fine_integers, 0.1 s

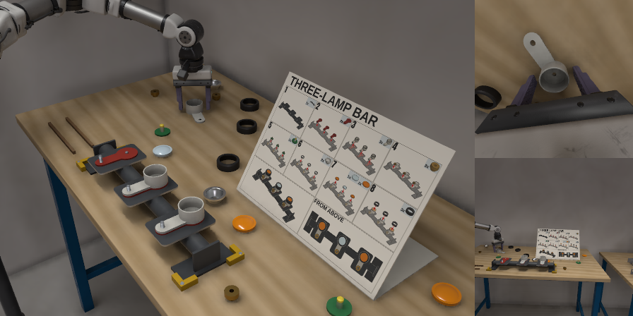R 777 -79 21, 0 -1 -100, -80 60 0, 72. Base. Camera 67 -1261 711, 50 68 -54, 80 -60 -1
77720,-7886,2064,14044,-28023,142,7208,0,0,0

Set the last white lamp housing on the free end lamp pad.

77729,-7905,2086,14062,-28058,-42,3208,9,-19,0
